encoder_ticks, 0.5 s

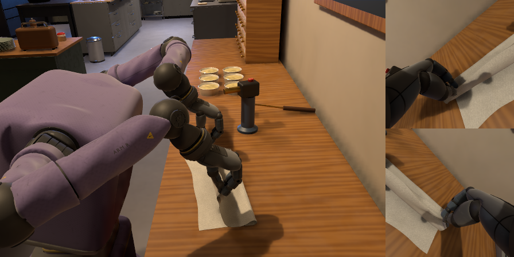R joints -24 109 62 114 93 -69 33, 543 -343 88, 1 1 -100, 98 18 1, 0, tips 18 36 106, 26 41 107, 7 41 107. L joints 133 -7 -90 86 80 -96 101, 513 -107 75, 0 -1 -100, -99 -17 0, 0, tips 16 -33 106, 26 -42 107, 7 -42 107. Torso joints 159. Camera 531 -905 509, -7 89 -45, 100 5 -6
1780,3289,2749,3346,3101,1257,2419,0,18,36,106,26,41,107,7,41,107,3561,1963,1027,3025,2961,950,3202,0,16,-33,106,26,-42,107,7,-42,107,159

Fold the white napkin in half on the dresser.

1794,3216,2736,3422,3070,1241,2430,0,21,66,90,26,21,93,7,29,100,3578,1946,1032,3068,2986,939,3262,0,21,-64,90,26,-22,94,7,-31,101,161
